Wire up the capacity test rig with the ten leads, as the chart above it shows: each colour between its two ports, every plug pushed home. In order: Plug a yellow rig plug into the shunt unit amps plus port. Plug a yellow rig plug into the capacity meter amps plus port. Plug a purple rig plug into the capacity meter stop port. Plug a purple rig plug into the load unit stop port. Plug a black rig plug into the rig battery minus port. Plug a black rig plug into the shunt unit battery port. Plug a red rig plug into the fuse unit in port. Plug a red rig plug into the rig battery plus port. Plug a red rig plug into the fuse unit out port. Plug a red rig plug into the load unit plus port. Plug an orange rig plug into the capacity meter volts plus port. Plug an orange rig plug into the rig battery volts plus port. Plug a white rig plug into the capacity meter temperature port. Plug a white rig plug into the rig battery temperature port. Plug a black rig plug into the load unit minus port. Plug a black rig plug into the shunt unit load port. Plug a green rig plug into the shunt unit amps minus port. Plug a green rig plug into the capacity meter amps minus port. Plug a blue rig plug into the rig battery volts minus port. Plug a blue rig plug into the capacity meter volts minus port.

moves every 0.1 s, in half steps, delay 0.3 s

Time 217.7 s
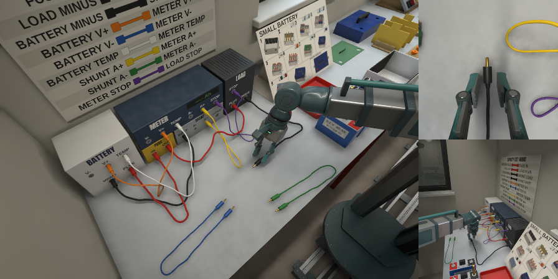C552 R534665356473593473429500570025e571609362

R501510498
hold
hold
hold
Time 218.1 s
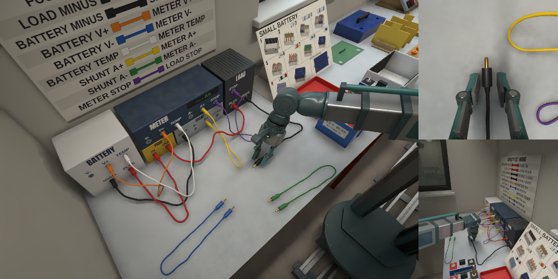C552 R534669356473592473429501571025e571613362

R500502500500500500490
R500502500500500500490
R500502500500500500490
hold
R500502500500500500481
hold
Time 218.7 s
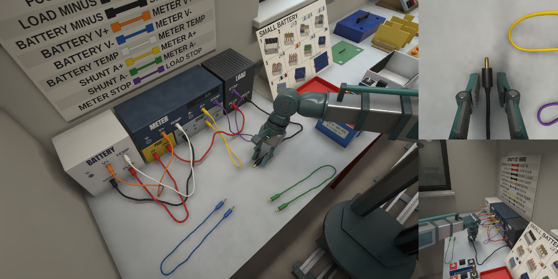C552 R534670356473592473429500571025e571613362

hold
hold
hold
R500502500
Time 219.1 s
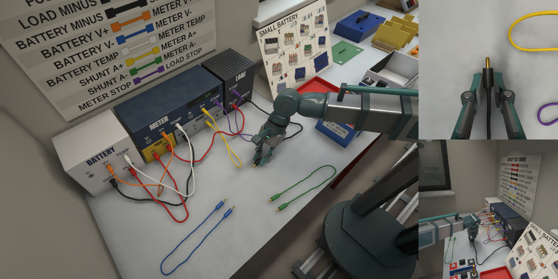C552 R534670356473592473429500571015e571613362

R501494498
R503480499
R503456499500508500500
R503426503500522500500
R500402506500538500500
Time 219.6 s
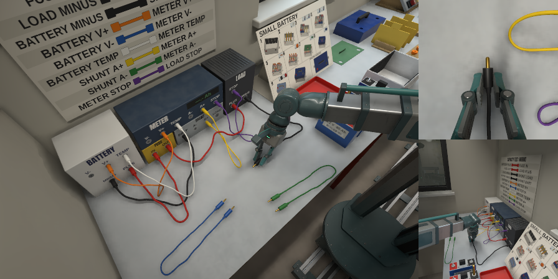C552 R534670356473592473429500571014e571613362

R498384510500548500500
R497374509500554500500
R495370507500554500500
R495368507500556500500
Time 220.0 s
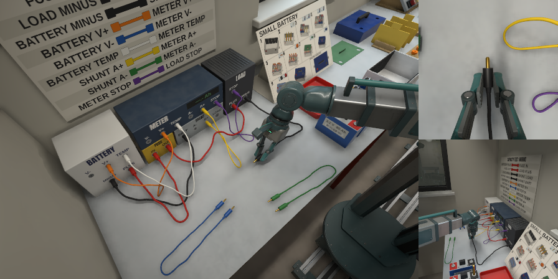C552 R535661356471593476436500576014e573606361

R495368507499556502500
R493374512499556502500
R490382515499556502500
R484396530500554500500
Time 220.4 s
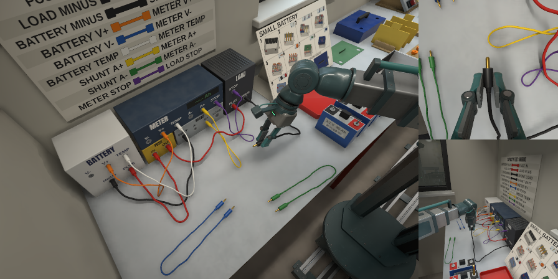C552 R534641357466593485459500591014e576590357

R476410548500554500500
R466428568500554500500
R458450585500554500500
R451472591500556500500
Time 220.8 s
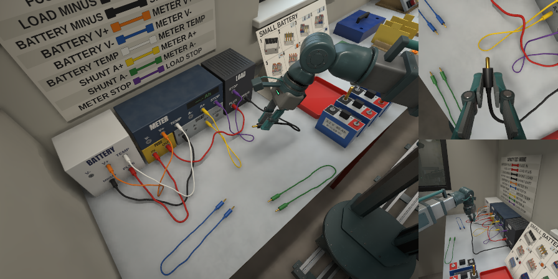C552 R533623359462592495487500599014e576575354

R447494591500556500500
R446518593500556500500
R449542592500556500500
R452564589500556500500
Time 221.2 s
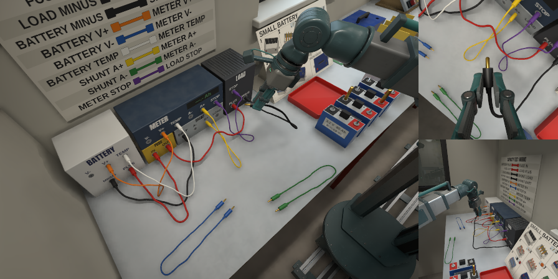C552 R527614370462592506516500599014e570567359

R456580584500556500500
R461592575502554501500
R469604565500552500500
R474616552500550500500
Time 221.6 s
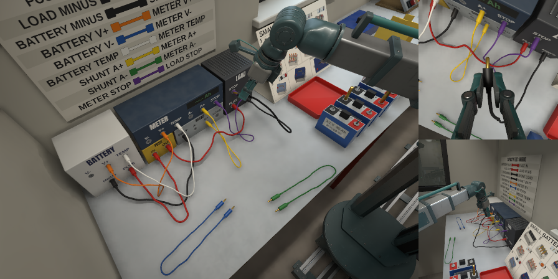C552 R519618384466593516544501590014e560570367

R479632539500546500500
R482636525500536500500
R484632513
R482614504
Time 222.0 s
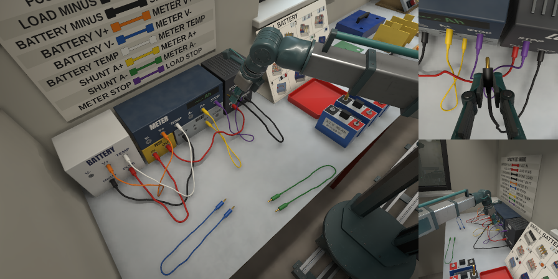C552 R513633395471593525567501574014e552583372

R475592499500504500500
R466568494
R463546490
R468526488
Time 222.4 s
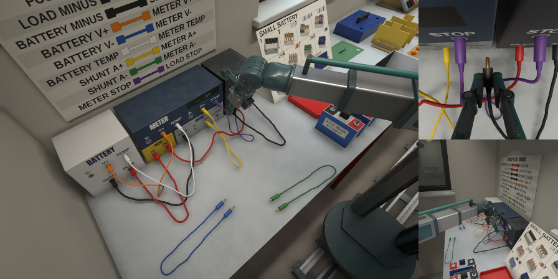C552 R510653398476593529578501563014e547600373

hold
R489506496
hold
hold
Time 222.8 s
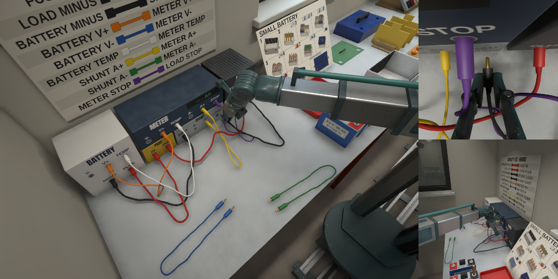C552 R505662397476593529578501562014e542608373

R498500499
hold
hold
hold
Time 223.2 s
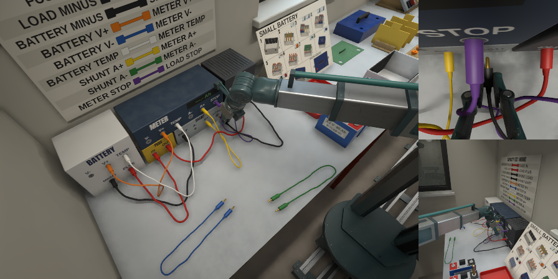C552 R504663397476593529578501563014e540608372

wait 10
R497498501
R497496503
R493496506
R490498509
R489500511
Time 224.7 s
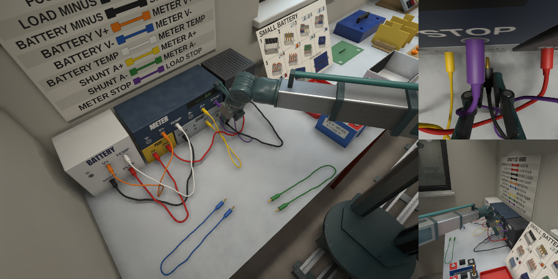C552 R503663397476593529578501563014e540608372

R489500513
R491500514
R491500514
R490500515
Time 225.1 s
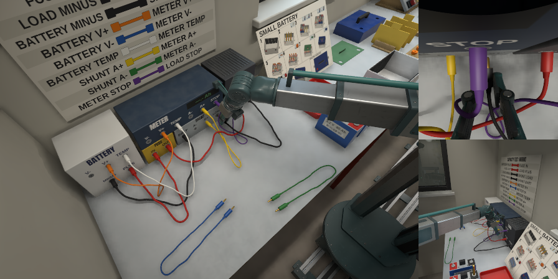C552 R502662398476592529578501563014e539608373

R486500516500500500500
R487500517
R487500519
R487500519
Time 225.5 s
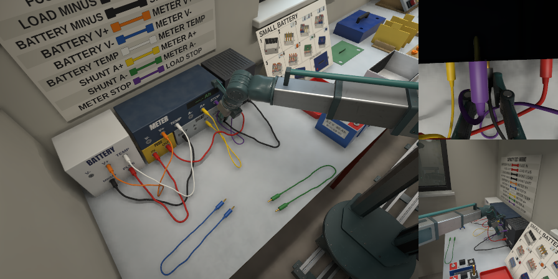C552 R501663400476593529578500562014e538608375

R485500522
R485500524
R485500524
R486500520
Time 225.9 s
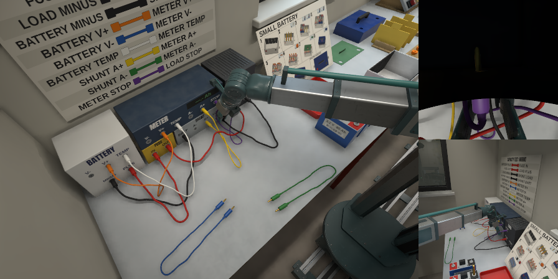C552 R500662401477593529578500562014e536608376

R485500522
R485500524
R497502501502500501500
hold
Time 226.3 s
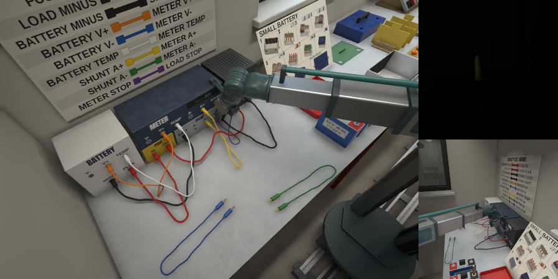C552 R500662402477593529578500563014e535608377

hold
hold
hold
hold
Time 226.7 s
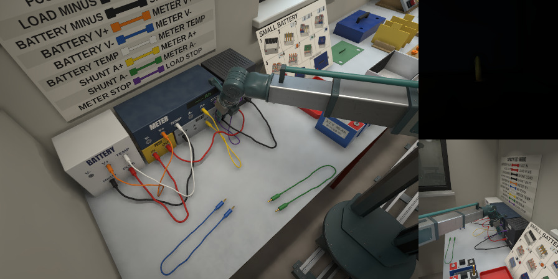C552 R500662402477593529578500563014e535608377

R500500500
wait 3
R500500500500500500515
R500500500500500500511
hold
hold
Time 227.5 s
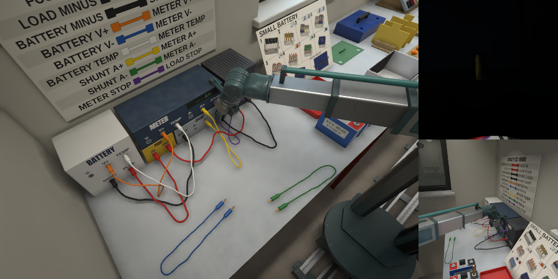C552 R500663402477593529578500563014e536608377

hold
hold
R503498497
R511494487
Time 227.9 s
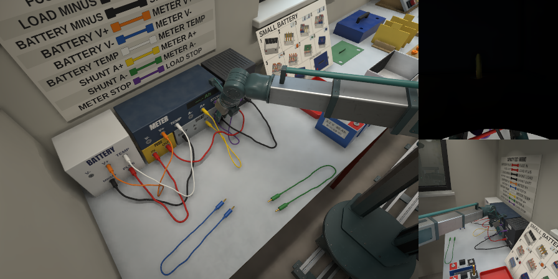C552 R500662402477593529578500563025e536608376

R521486478
R533474474
R543458476501500503500
R546436485
R545412493
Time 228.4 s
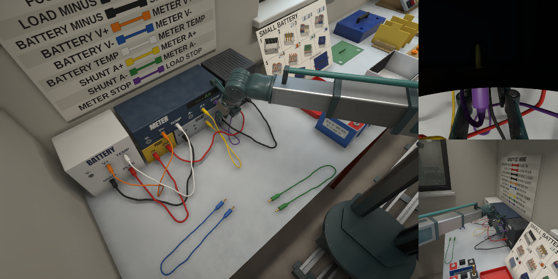C552 R501661400477593529578500563025e537607375

R537388497500500500500
R533384487500496500500
R532404467500486500500
R534438442500472500503
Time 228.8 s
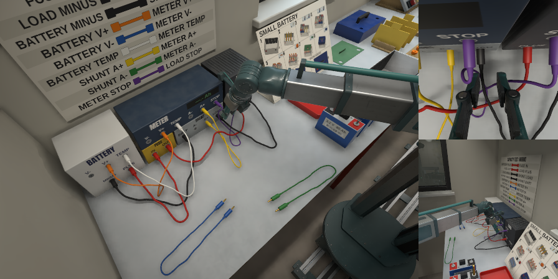C552 R508652397476592530578500563025e544600372

R538476420501460498503
R541506407501450498503
R541526400500444500495
R543538396500442500500
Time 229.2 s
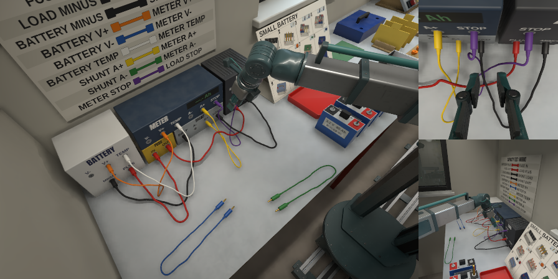C552 R513637392474592528573500569028e550587369

R544546393498442499500
R545550391498442499505
R546550393498442499515
R546546393500442500500
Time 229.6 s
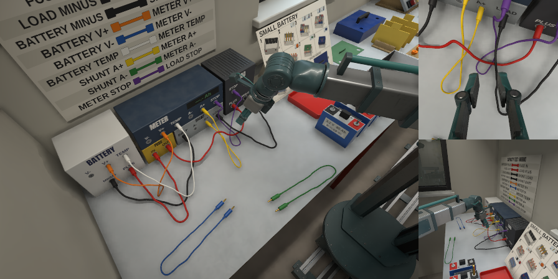C552 R520641377467592520550499586024e560589360

R547542396500442500500
R545534395500442500494
R546530393498444499500
R546528393498444499500
